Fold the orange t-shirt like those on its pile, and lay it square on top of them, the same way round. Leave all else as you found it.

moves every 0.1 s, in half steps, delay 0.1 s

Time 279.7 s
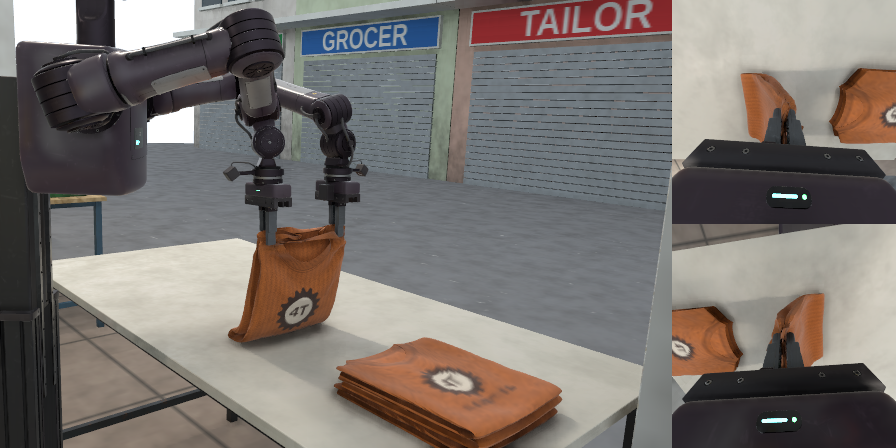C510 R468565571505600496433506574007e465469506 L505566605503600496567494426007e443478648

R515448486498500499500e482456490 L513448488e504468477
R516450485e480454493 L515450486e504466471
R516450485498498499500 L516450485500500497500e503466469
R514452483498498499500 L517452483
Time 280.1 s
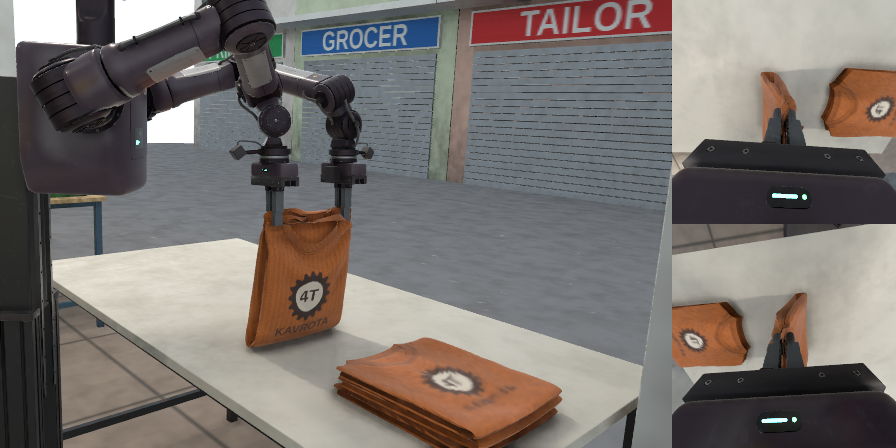C510 R472555569505600495433507574007e461459503 L508557603504600495567494426007e443469644

R516454485497500497500e480464493 L514452483498498499500
R516456485e474458496 L516454485
R515456486e480468493 L515456486498500499500e505476464
R515456486498500499500 L515458486498500499500e503474463
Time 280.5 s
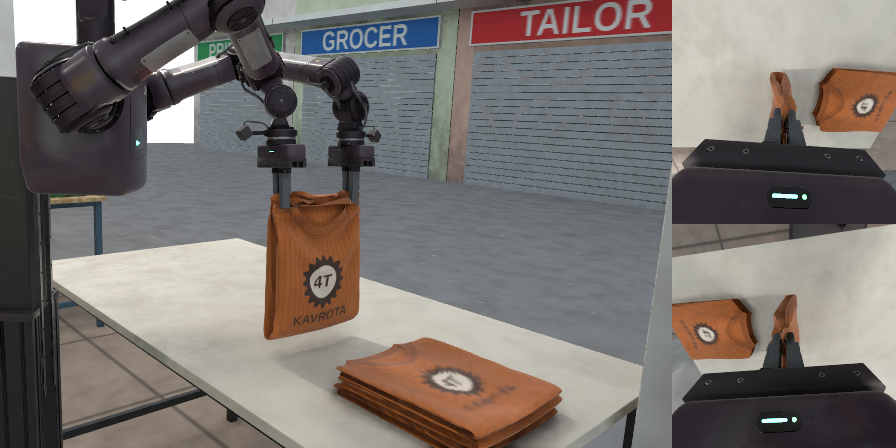C510 R476544565507600494432509573007e456451501 L513545600505600494568492427007e443464639

R513460485498498499500 L515460486e503482466
R514464483e480474496 L512464486498498499500
R514466483498500499500e476470497 L509466487
R510468485e483480498 L508468488
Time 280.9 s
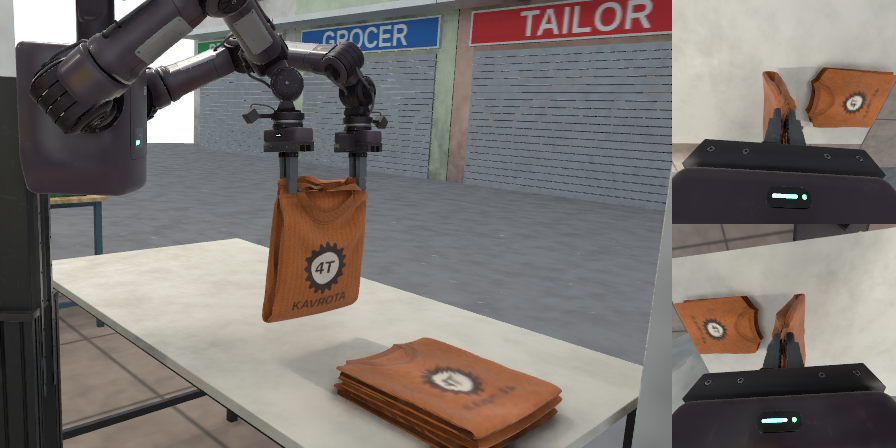C510 R480536562507600493432510572007e452446499 L516537597506600493568491428007e443459632

R508474488e489488498 L509472489500500497500
R506482490e494494500 L507478492
R501490496 L501488496
hold
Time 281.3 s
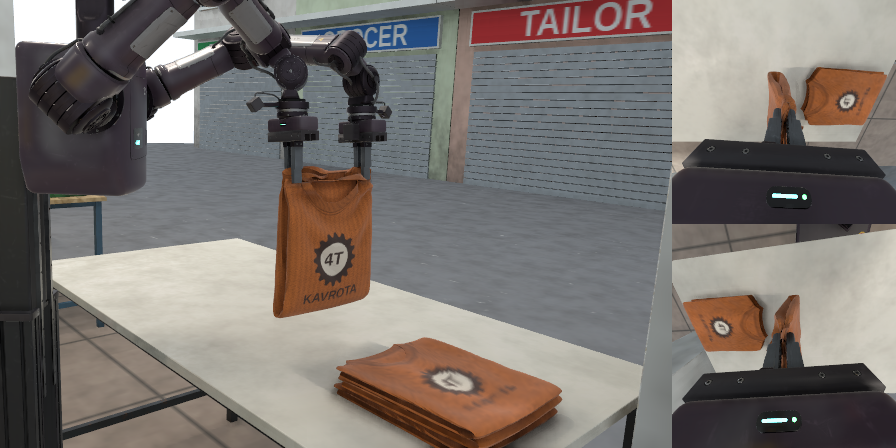C510 R482531560507599493432510572007e449442497 L518532595507599492568490428007e443457628

hold
hold
hold
L497500500
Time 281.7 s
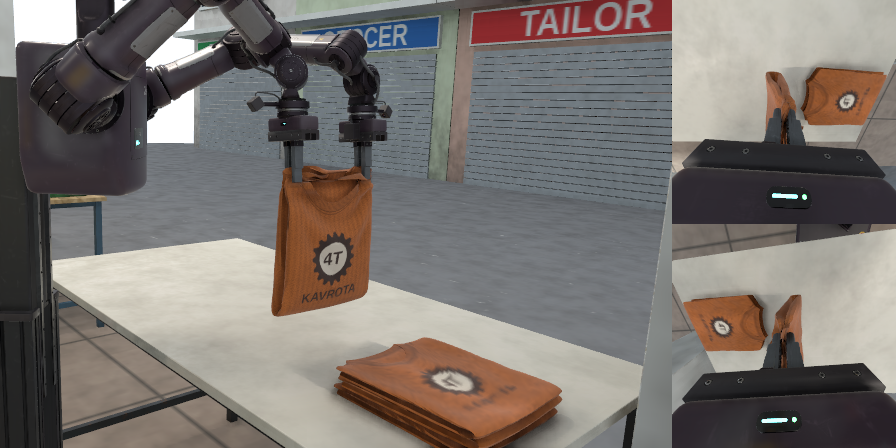C510 R482531560507599493432510572007e449442497 L518532595507599492568490428007e443457628

hold
L497500500
hold
hold
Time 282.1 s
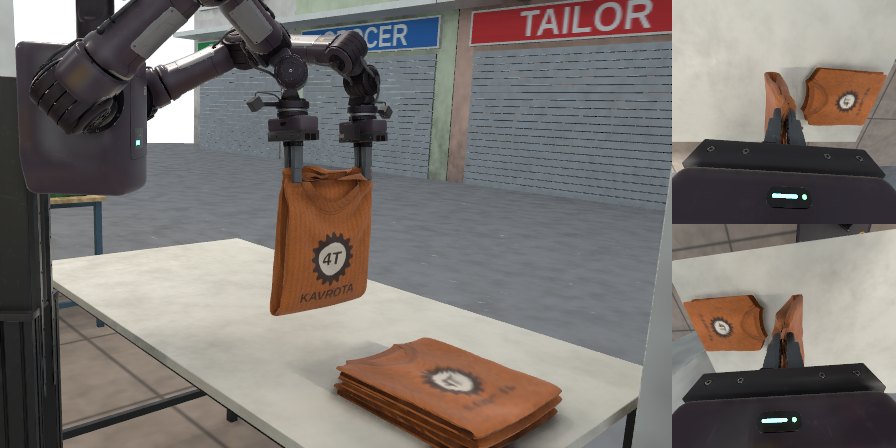C510 R482531560507599493432510572007e449442497 L519532595507599492568490428007e443457628

hold
R496498499
hold
hold
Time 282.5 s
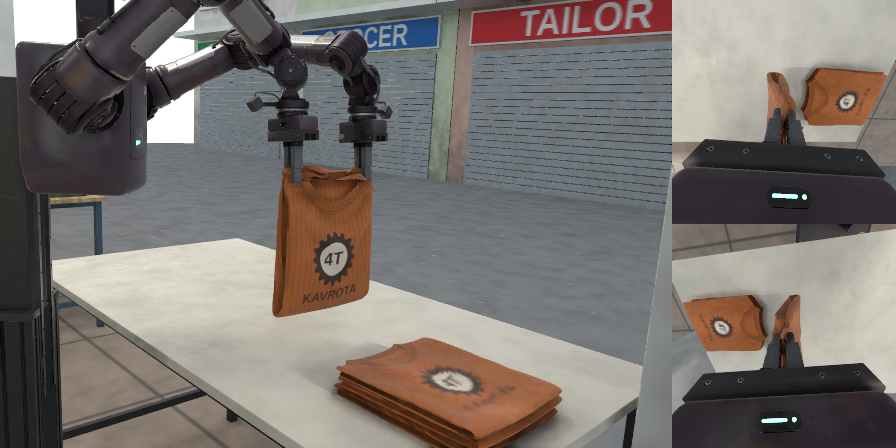C510 R482531560507599493432510572007e449442497 L519532595507599492568490428007e443457628

hold
hold
hold
hold
B501498500
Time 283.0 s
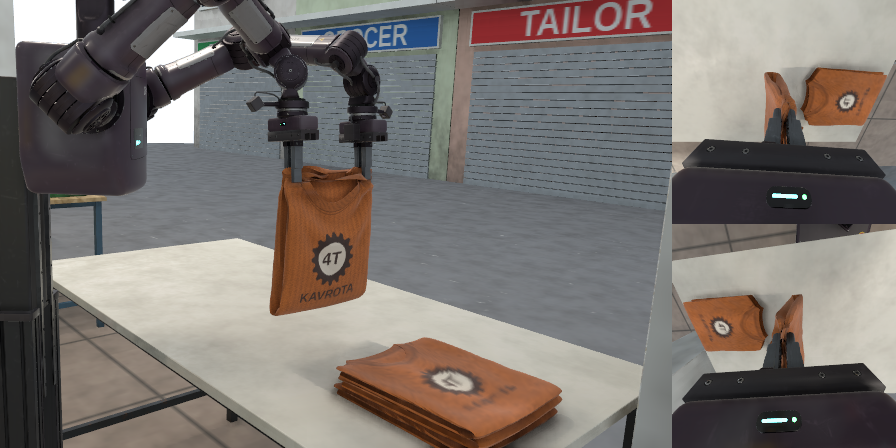C510 R482531560507599493432510572007e449442497 L519532595507599492568490428007e443457628

B505493500
B510486500
B515479500
B520472500
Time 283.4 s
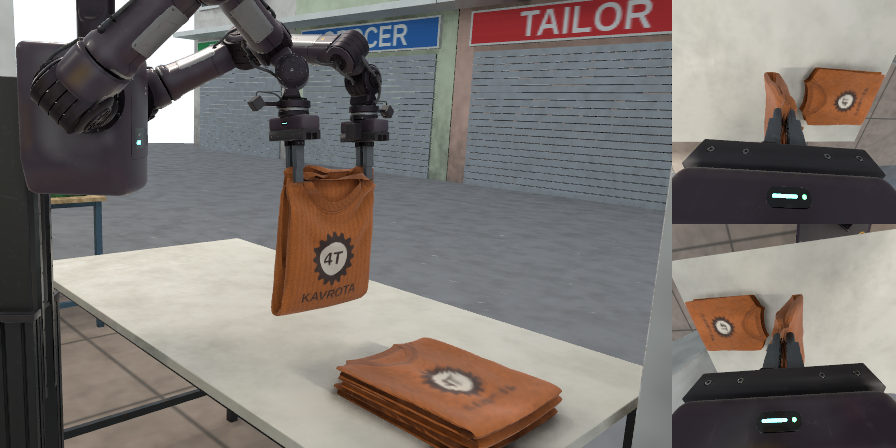C510 R483531559508599492432511572007e451442495 L520532593507599492568489428007e446457625

B525466499
B529460499
B532456500
B534452500
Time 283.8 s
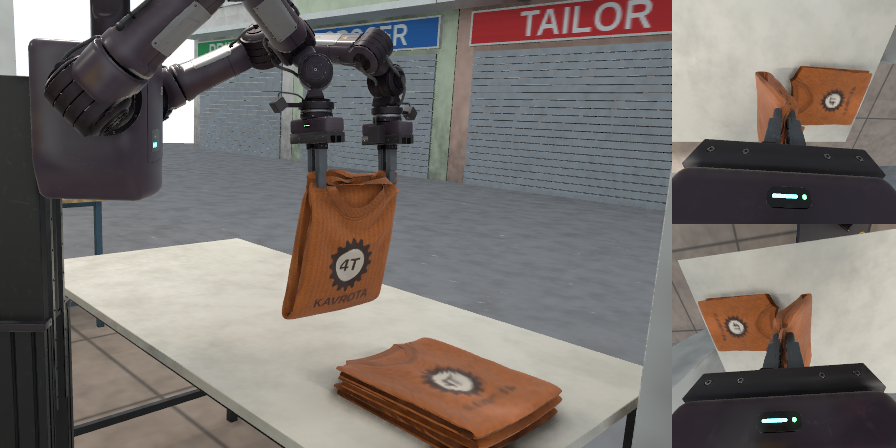C510 R495531547507599493432510573007e464442481 L531532581507599492568490428007e458457611

B536448500
B539446500
B540445500
B540444499
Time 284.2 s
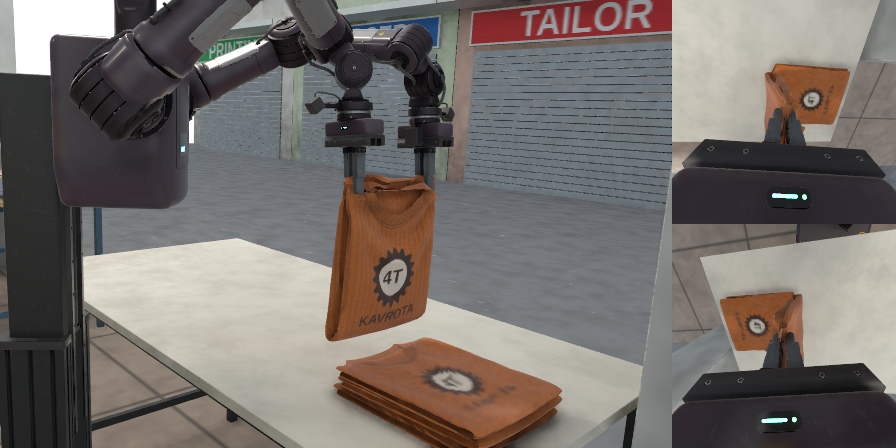C510 R512531527507599493432510572007e482442461 L549532562507599492568490428007e477457592

B539444499
B538446500
B537449500
B534453500
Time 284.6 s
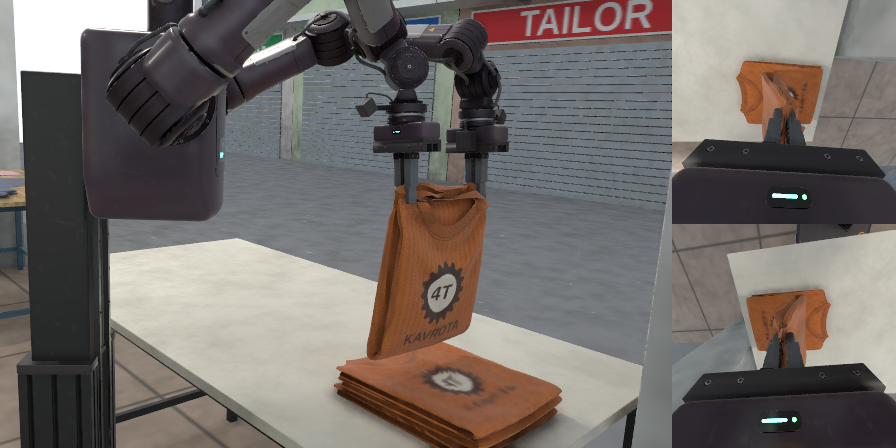C510 R534531504507599493432510573007e503442439 L571532539507600493568490427007e497457570

B531457499
B527461500
B524467500
B519473500
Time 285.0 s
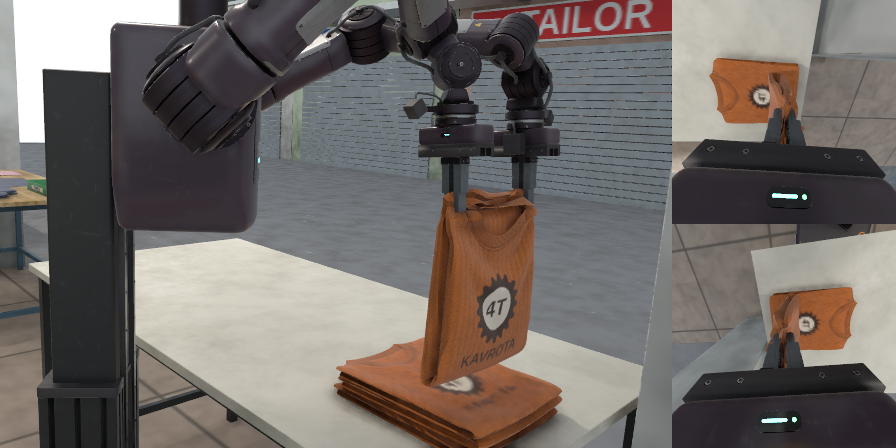C510 R553531484507599493432510573007e519442421 L589532518507600493568490427007e514457552

B514480499
B509487500
B504494500
hold
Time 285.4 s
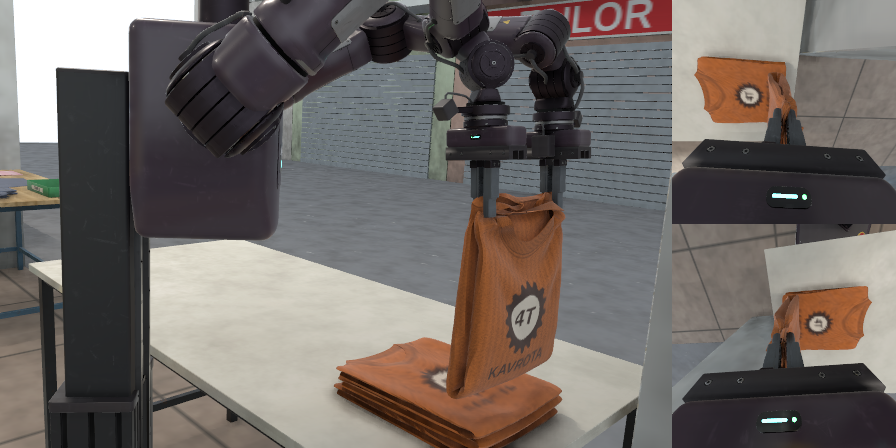C510 R560531475507600493432510573007e527442413 L597532510507600493568490427007e521457544

hold
hold
hold
hold
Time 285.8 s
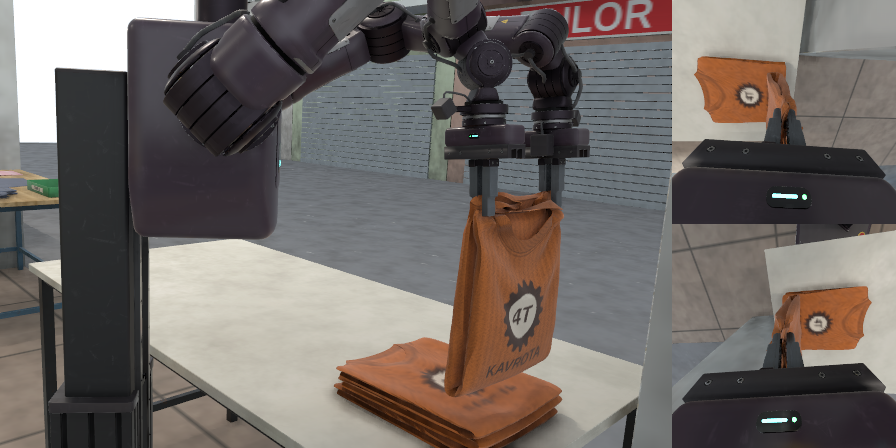C510 R560531476508599493432511573007e527442412 L597532510507599492568490427007e522457543

hold
hold
hold
L494498500
